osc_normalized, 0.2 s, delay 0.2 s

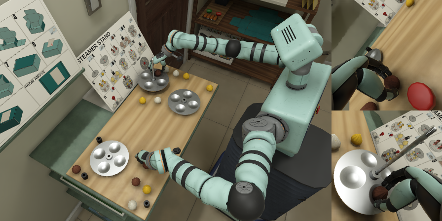R 671 54 910, 0 0 -100, 71 71 0, 32, tips 13 16 105, 20 62 105, 5 61 106. L 411 480 885, 0 0 -100, -100 1 0, 29, tips 12 -19 104, 20 -60 105, 5 -61 105. Base. Camera 126 767 1795, 33 -49 -81, -81 -58 1

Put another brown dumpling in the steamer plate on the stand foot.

[-0.016, -0.126, 0.142, 0.000, 0.000, 0.000, -0.12, 0.000, 0.000, 0.000, 0.000, 0.000, 0.000, 0.000, 0.000, 0.000, 0.032, -0.038, 0.070, 0.000, 0.000, 0.000, 0.69, 0.000, 0.000, 0.000, 0.000, 0.000, 0.000, 0.000, 0.008, -0.002, 0.000, 0.000, 0.000]
